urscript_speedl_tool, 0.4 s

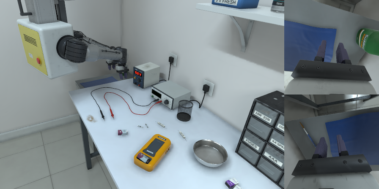R -133 755 1594, 12 97 -19, -84 0 -54, 30. L -263 754 1797, -12 97 19, 84 0 54, 31. Base. Camera 1470, 2 50 87, 100 -4 0

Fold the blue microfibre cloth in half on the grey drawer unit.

speedl(in_tool([-0.021, -0.001, 0.090, 0.00, 0.00, -0.01]), a=5) # right
rq_move(172) # right
speedl(in_tool([-0.022, 0.000, 0.091, 0.00, 0.00, 0.00]), a=5) # left
rq_move(170) # left
set_base([0.000, 0.000, 0.000])
